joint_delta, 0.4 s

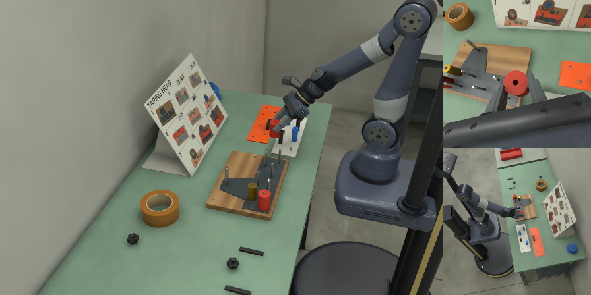R joints 14 2 129 64 29 87, 405 15 150, 60 29 -74, 44 -90 1, 36. Torso joints 502. Base. Camera 167 1325 997, 26 -77 -58, -95 -31 -1

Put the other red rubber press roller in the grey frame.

R420505498513497495465 B500500500
